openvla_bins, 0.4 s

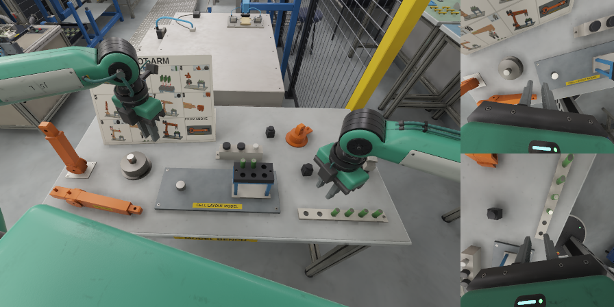R 252 94 569, 1 64 77, 42 69 -58, 27. L -216 -52 588, 1 61 79, 89 36 -29, 20. Base. Head 17 52. Camera 624, 0 -61 -79

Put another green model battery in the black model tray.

163 158 137 133 121 123 62 128 128 128 128 128 128 45 128 128 128 128 128
